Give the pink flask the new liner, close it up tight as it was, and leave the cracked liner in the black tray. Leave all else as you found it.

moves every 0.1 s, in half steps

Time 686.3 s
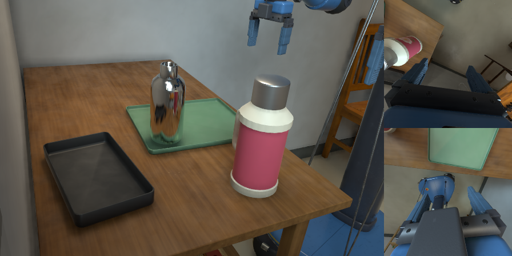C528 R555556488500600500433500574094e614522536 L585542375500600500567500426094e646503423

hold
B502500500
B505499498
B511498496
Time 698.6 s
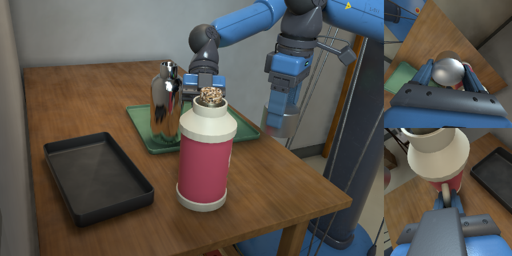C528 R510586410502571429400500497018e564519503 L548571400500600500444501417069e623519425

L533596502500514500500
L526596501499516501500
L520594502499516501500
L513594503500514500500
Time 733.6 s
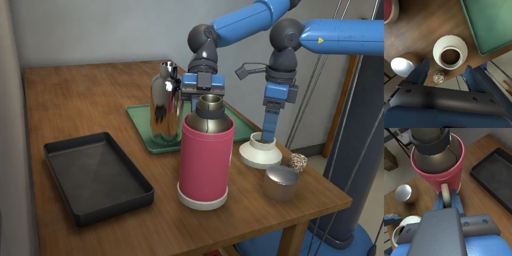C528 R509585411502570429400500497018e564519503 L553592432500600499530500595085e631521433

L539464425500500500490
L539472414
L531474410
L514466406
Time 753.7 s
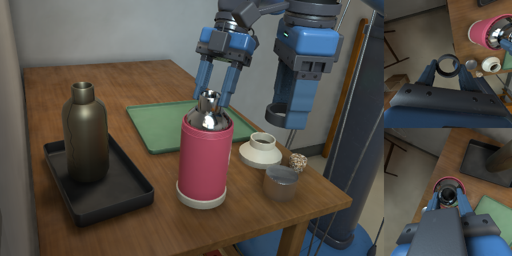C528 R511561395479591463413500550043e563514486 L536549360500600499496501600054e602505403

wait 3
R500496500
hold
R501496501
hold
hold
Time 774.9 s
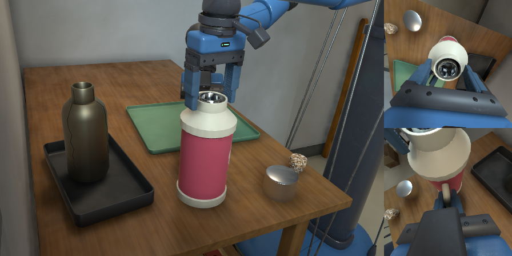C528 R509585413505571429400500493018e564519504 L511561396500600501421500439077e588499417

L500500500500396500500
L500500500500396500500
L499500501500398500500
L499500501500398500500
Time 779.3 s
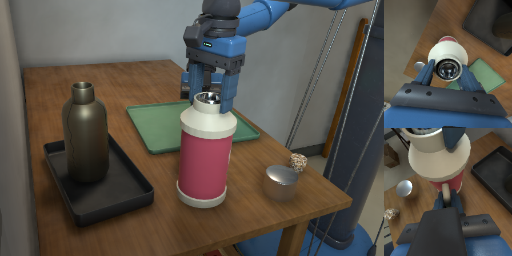C528 R509585413505571429400500493018e564519504 L511562396500600500430500571063e588499417

L501500501500560500500
L501500501500534500500
hold
hold
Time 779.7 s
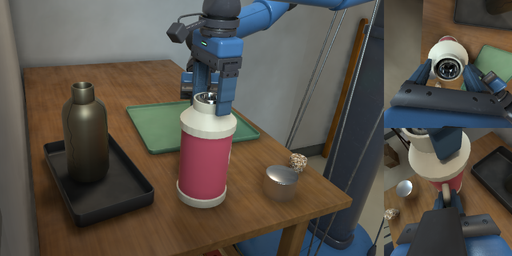C528 R509585413505571430400500493018e564519504 L511562396500600500453500588077e588499417

hold
hold
hold
L500498500500476500500
L501498499500448500500
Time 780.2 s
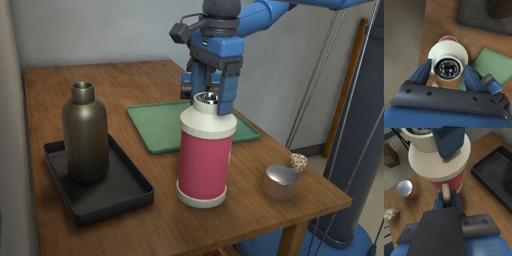C528 R509585413505571430400500493018e564519504 L511562396500600500441500581077e588499417

L501498499500424500500
L500500500500406500500
L499500501500400500500
L497500500500398500500
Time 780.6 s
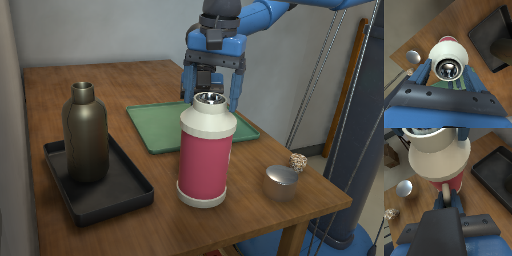C528 R509585413505571430400500493018e564519504 L511562396500600500403500523077e588499417

L497500500500398500500
L500500500500398500500
L501500501500398500500
L503498500500398500500
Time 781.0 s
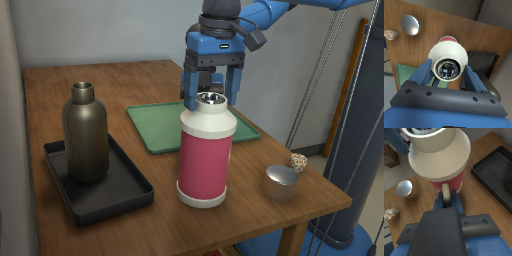C528 R509585413505571430400500493018e564519504 L511562396500600500415500447077e588499417

L500498500500398500500
L500500500501396499500
L500500500501398499500
L500500500500398500500
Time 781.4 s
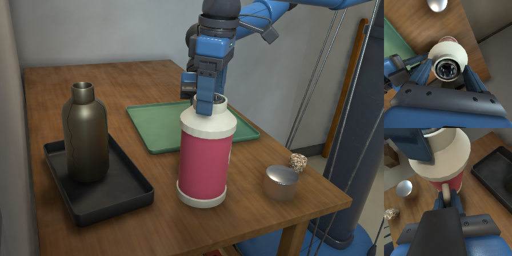C528 R509585413505571430400500493018e564519504 L511562396500600501479501402077e588499417

L500500500500398500500
L499500501500398500500
L500500500500396500500
L501500501500398500500
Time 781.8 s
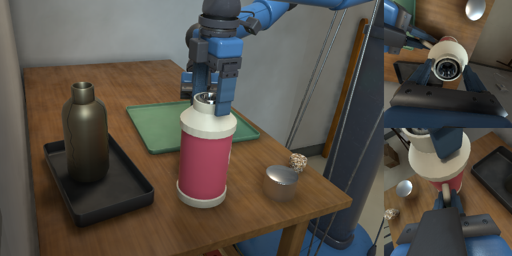C528 R509585413505571430400500493018e564519504 L511562396500600500555500416077e588499417

L501500501500398500500
L500498500500398500500
L500498500500398500500
L500498500500400500460
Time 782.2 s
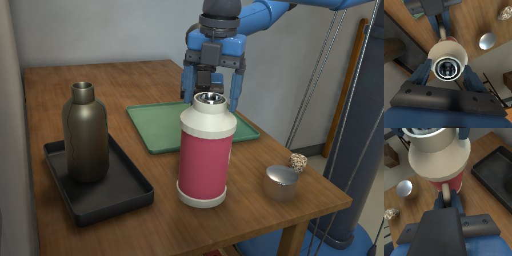C528 R509585413505571430400500493018e564519504 L511562396500600500598500480077e588499417

L500500500500416500460
L500500500500440500460
L500500500500468500500
L500498500500490500460
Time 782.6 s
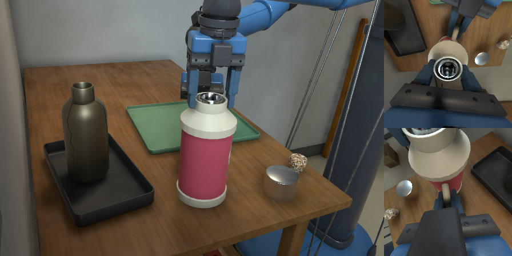C528 R509585413505571430400500493018e564519504 L511562396500600500598500518063e588499417

L501498501500498500490
L501498501500500500490
L500498500500500500490
hold
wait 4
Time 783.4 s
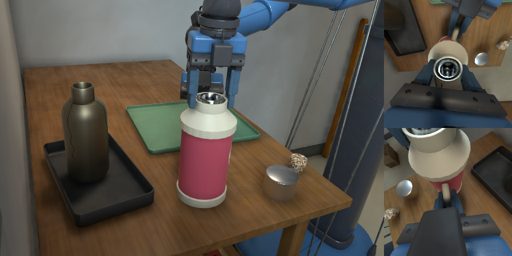C528 R509585413505571430400500493018e564519504 L511562396500600500598500518063e588499417

L501498501500524500500
L500498503500550500500
L500498503500572500500
L501500501500588500500
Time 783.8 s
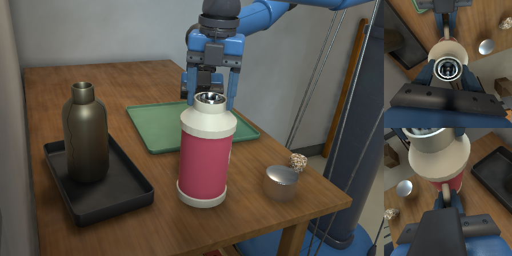C528 R509585413505571429400500493018e564519504 L511562396500600500597500475063e588499417

L501500501500594500500
L501500501500596500500
L500500500500598500500
L500500500500596500500
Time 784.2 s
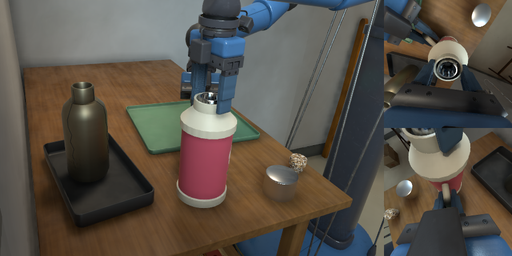C528 R509585413505571429400500493018e564519504 L511562396500600500555500416063e588499417

L501500501500596500500
L501498501500596500500
L501498501500596500500
L501498501500598500500
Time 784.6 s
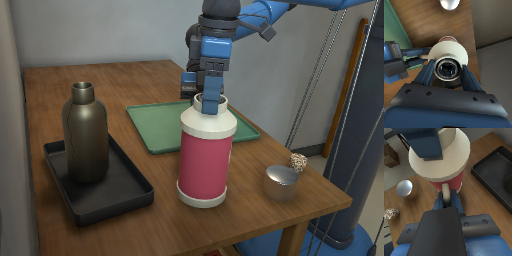C528 R509585413505571429400500493018e564519504 L511562396500600500483500401063e588499417

L501500501500598500500
L503500500501594499500
L503500500501578499500
L503498500500558500500
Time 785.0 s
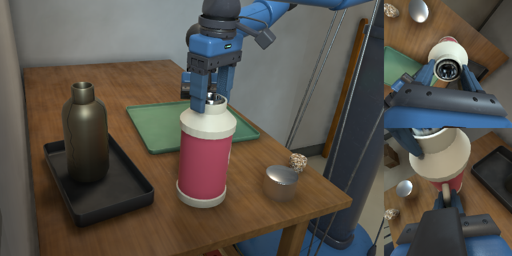C528 R510585413505571429400500493018e565519504 L511562396500600500428500430063e588499417

L501498501500534500500
hold
R500500500 L500500500500496500500
hold
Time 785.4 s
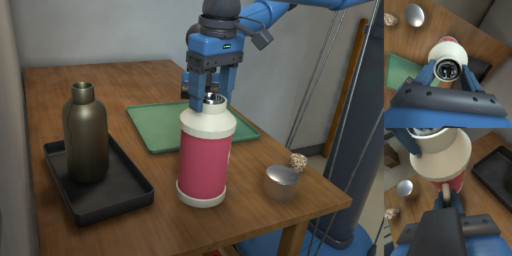C528 R510585413505571429400500493018e565519504 L511562396500600500423500436063e588499417

hold
hold
hold
L500500500500506500500
L500500500500514500500
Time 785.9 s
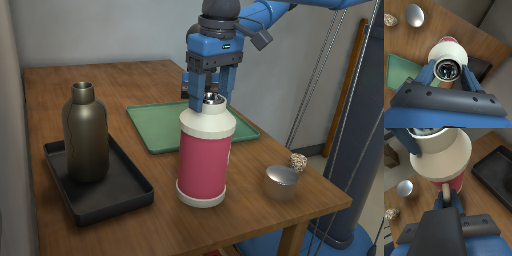C528 R510585413505571430400501493018e565519504 L511562396500600500423500437063e588499417

L501502499500520500500
L501502499499522501500
L501502499499518501500
L501502499500512500500
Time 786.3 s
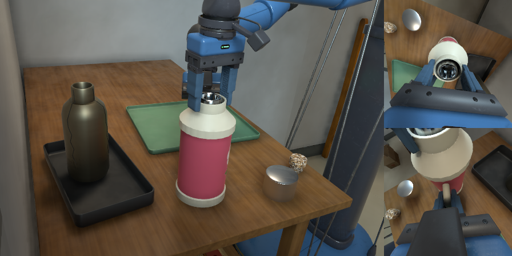C528 R510585414505571429400501494018e565519504 L511562396500600500416500446063e588499417

L501502499500510500500
L501502499500512500500
L503502500500512500500
L503502500500510500500
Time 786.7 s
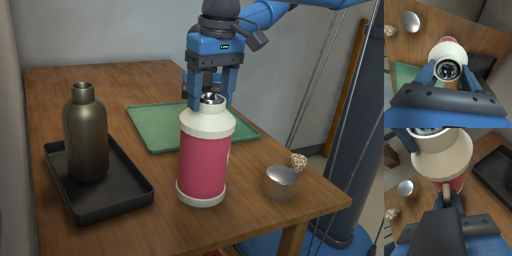C528 R510585414505571429400501494018e565519504 L511562396500600500414500450063e588499417

L503502500500510500500
L503504500500512500500
L503504500500512500500
L503504500500512500500
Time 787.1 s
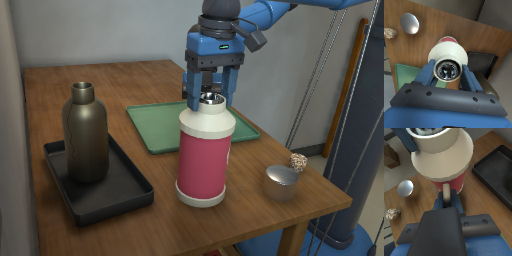C528 R510585414505571429400501494018e565519504 L511562396499600500411500454063e588499417

L503504500500512500500
L503504500500512500500
L503504500499512499500
L504502501500512497500
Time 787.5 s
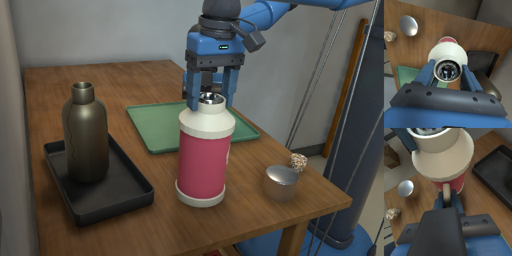C528 R510585414505571429400501494018e565519505 L511562396499600500410499457063e588499417

L504502501501512499500
L504502501501512499500
L504502501499512499500
L504502501499512499500
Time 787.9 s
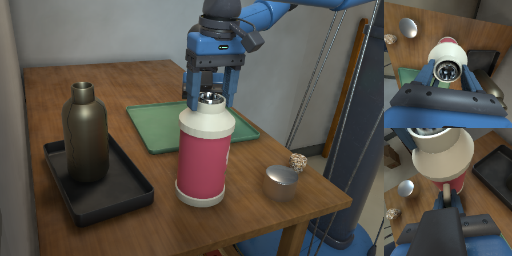C528 R511585414505570429400501493018e565520505 L511562396499600500408499461063e588499417

L503502503501514499500
L503502503501514499500
L503504503500512497500
L503502503500510497500
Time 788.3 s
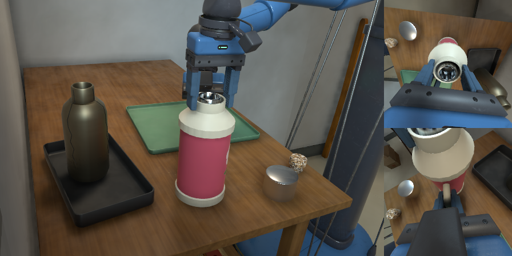C528 R511586414506570429400501494018e565520505 L511562395499600500406499466064e588499417

L504502504501512499500
L504502504501514499500
L503504503501518499500
L502504504501520499500
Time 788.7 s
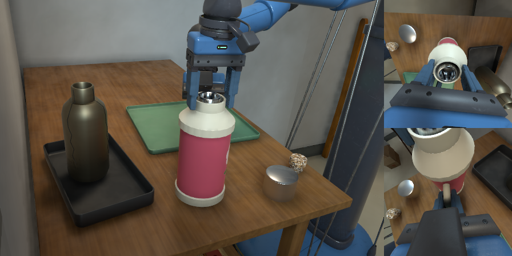C528 R511586414506570429400501493018e565520505 L511562395499600500404499474064e588499417

L503504505500516497500
L503504505
L503504505501506499500
hold
L500500500500500500500
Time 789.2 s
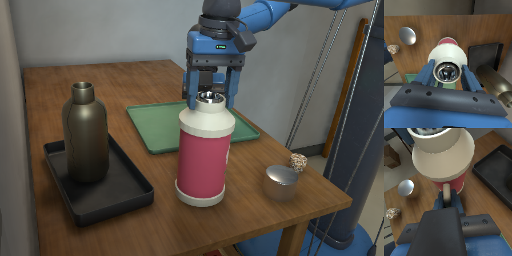C528 R511586414506570429400501493018e565520505 L511562395499600500403499476063e588499417

hold
hold
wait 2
L500500500500500500500
hold
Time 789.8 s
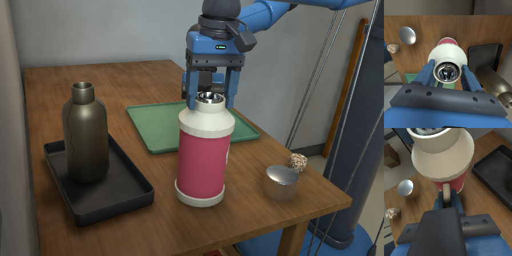C528 R510586414506571430400501493018e565519504 L510562395499600500403499475063e588499416

hold
hold
L501500501500500500514
L501500501500500500513
hold
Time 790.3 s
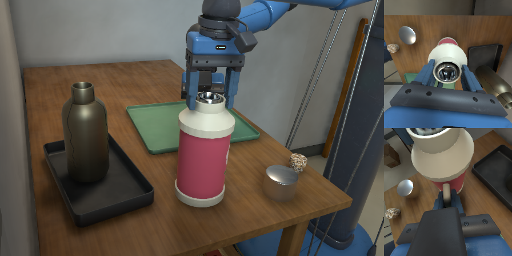C528 R510586414506571430400501493018e565519504 L511562395499600500403499475063e588499416

L499500501500502500500
hold
L500498500
hold
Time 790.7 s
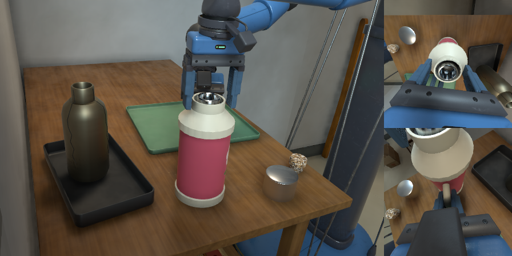C528 R510586414506571430400501493018e564519504 L510562395499600500403499476076e588499416

hold
hold
L502504504500522500500
L502506510500538500500
L501506511500540500500
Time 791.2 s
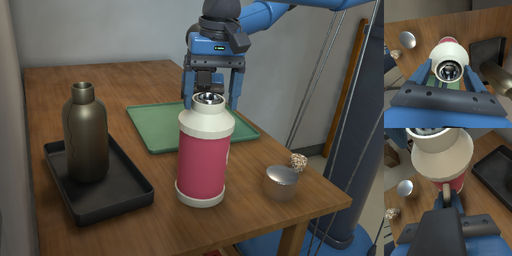C528 R510586414506571430400501493018e564519504 L511563396500600500400500490076e588499417

L498504506500538500500
L497504503500536500500
L497502503500534500500
L500500503500522500500
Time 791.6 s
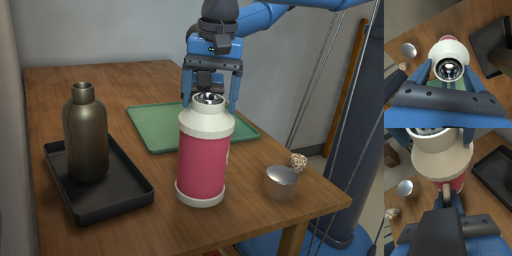C528 R510586414506571430400501493018e564519504 L510564397500600500402500519076e588499417

hold
L500500500
L500500500500498500460
L500500500500498500460
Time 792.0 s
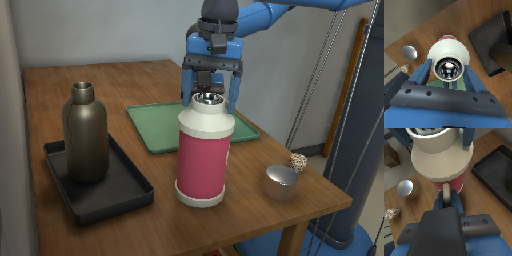C528 R510586414506571430400501493018e564519504 L510564397500600500402500522076e588499417

L500500500500500500460
hold
L500500500500500500460
L500502500500500500490
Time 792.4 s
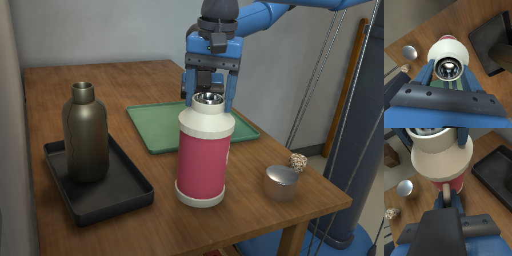C528 R510586413505571430400501493018e564519504 L510563397500600500402500522064e588499417

L500504500500500500490
L500506500500500500490
L501510499500500500490
L501514499500504500500
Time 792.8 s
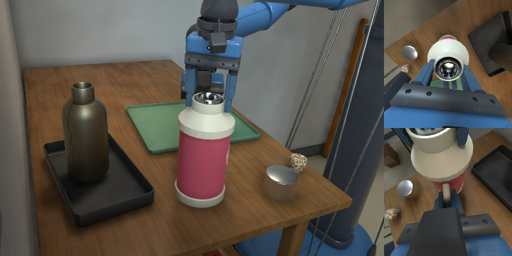C528 R510586413505571430400501493018e564519504 L510563397500600500403500522063e587499417

L500516500500510500500
L501516499500518500500
L501516499500520500500
L503516497500518500500
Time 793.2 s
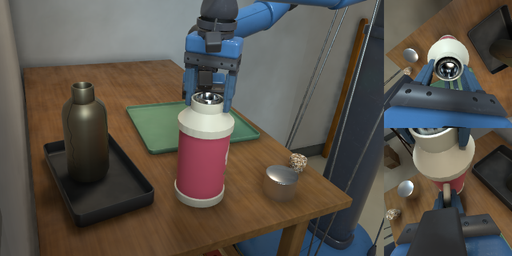C528 R510585414505570429400501494018e565519504 L510563398500600500404500529063e587498417

L503516497500514500500
L503516497500512500500
R497502497500500500500 L497502497500498500500
hold
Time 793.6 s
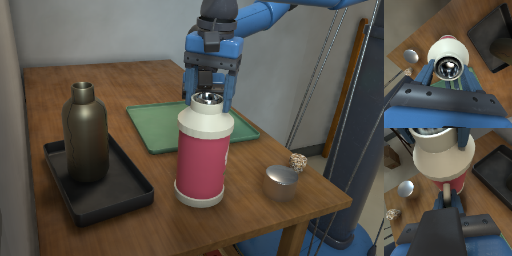C528 R510585413505570429400502494018e565519504 L510563397500600500405500531063e587499417

R499502499
hold
L500502500
L500500500
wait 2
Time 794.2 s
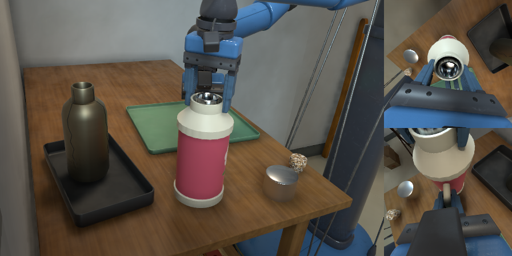C528 R510585413505570429400502494018e565519504 L510563397500600500405500531063e587499417

hold
L500500500500500500514
hold
hold
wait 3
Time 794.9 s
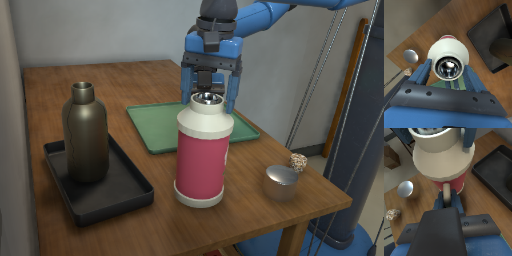C528 R510585413505570429400502494018e565519504 L510563397500600500405500531077e587499418

L500494500
L501480499
L504466498
L510456504
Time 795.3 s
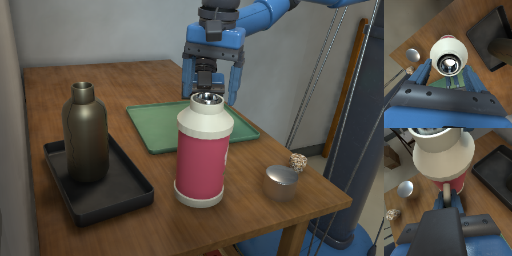C528 R510585413505570429400502494018e565519504 L511558397499600499405500531077e588499418

L521458513
L542476521
L564498527501500499500
L578518532
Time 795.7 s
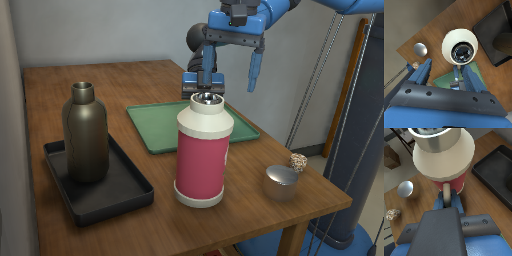C528 R510585413505570429400502494018e565519504 L521554402499600500405499531077e597506420

L586532536501500499488
L589542536
L587546534
L583548533
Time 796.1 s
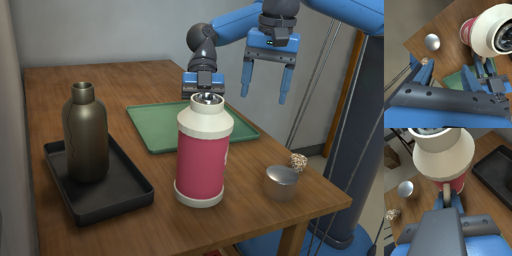C528 R510585413505570429400502494018e565519504 L541563410500600500405500531065e616517426

L578550532
L577556534
L576562535
L574564534
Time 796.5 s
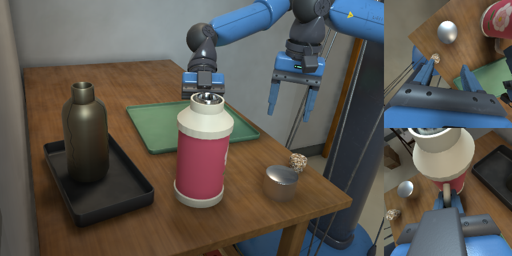C528 R510585413505570429400502494018e565519504 L558576418500600500405500531065e635521431

L571568531
L561570525
L547568520
L526556513
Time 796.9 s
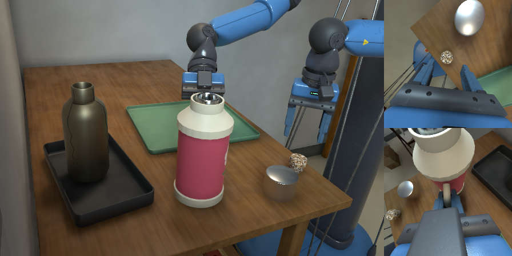C528 R510585413505570429400502494018e565519504 L570591423500600500405500531065e648522433

L509538505
L501518501
hold
L500498500
hold
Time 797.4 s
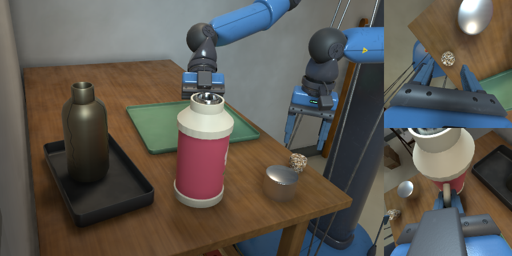C528 R510585413505570429400502494018e565519504 L571595423500600500405500531065e649522433

L500504500
L499518501
L496534502
L497548500
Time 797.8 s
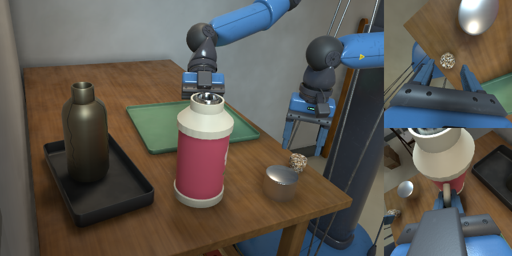C528 R510585413505570429400502494018e565519504 L570600423500600500405500531065e648522433

L500548500500500500460
L500534500500500500460
L503518500500500500460
L503506500500500500460
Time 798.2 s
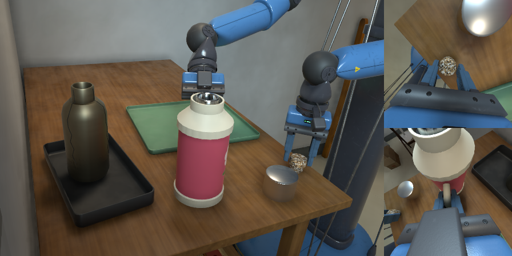C528 R510585413505570429400502494018e565519504 L571607423500600500405500531041e645522433

L500502500500500500460
L500502500500500500490
L500500500500500500490
L500500500500500500490
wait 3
L500484500
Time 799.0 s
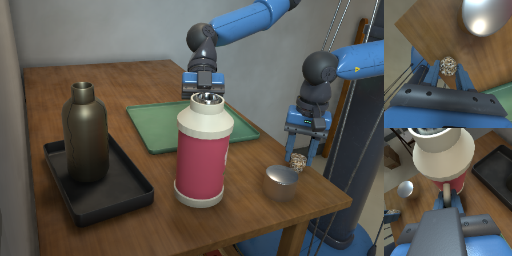C528 R510585413505570429400502494018e565519504 L571607424500600500405500531040e645522433

L497464500
L491440495
L484422491
L471416485
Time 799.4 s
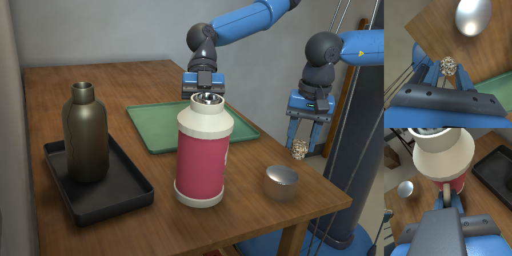C528 R510585413505570429400502494018e565519504 L569594423500600500405500531040e647522433

L456418477
L447418472
L443420471
L439424470500500500500
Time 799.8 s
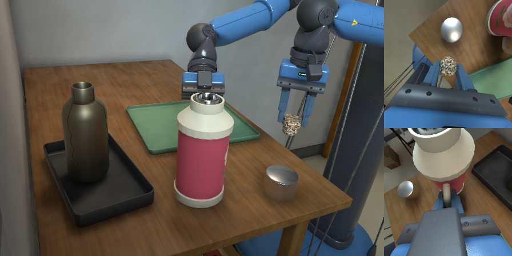C528 R510585413505570429400502494018e565519504 L558576417500600500405500531040e636522431

L434428471
L430432473
L425436471
L424438468
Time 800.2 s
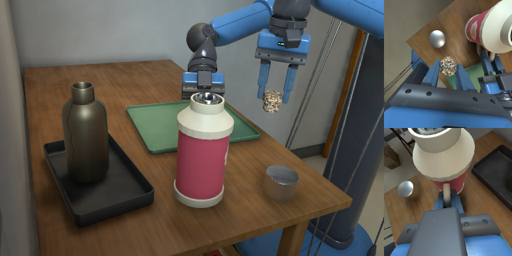C528 R510585413505570429400502494018e565519504 L542561411500600500405500531040e619518427

L423440466
L421444465
L418450463
L417460461
